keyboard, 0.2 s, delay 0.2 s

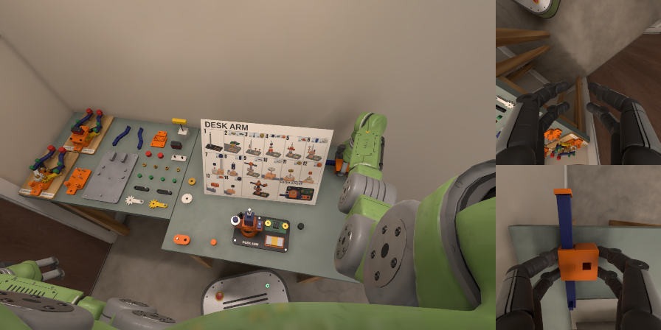R 376 837 467, 0 100 0, -12 0 -99, 49, tips 18 -32 146, 18 33 146, -18 33 146, -18 -32 146. L -553 730 54, -11 98 14, -79 0 -61, 27, tips 18 21 146, 18 -22 146, -18 -22 146, -18 21 146. Base. Camera 863, 0 87 49, 100 0 0

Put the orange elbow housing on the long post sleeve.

R> r18 s1 x15 index 0 1 0 middle 0 1 0 ring 0 -1 0
